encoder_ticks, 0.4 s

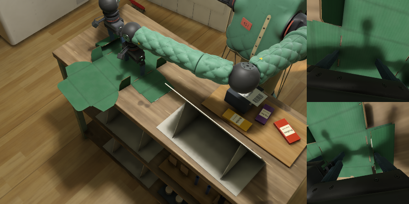R joints 123 67 -114 109 -68 84 -135, 702 -402 76, 2 20 -98, -10 -97 -20, 96. L joints 104 2 -96 84 104 -86 76, 721 -270 28, 0 0 -100, -9 -100 0, 110. Torso joints 449. Camera 1406 544 1218, -41 -41 -81, -71 70 1
3452,2810,747,3289,1271,3003,515,96,3230,2069,961,3002,3231,1065,2911,110,449

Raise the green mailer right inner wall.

3431,2730,709,3312,1186,3004,598,110,3237,2188,967,3104,3234,1077,2891,85,449
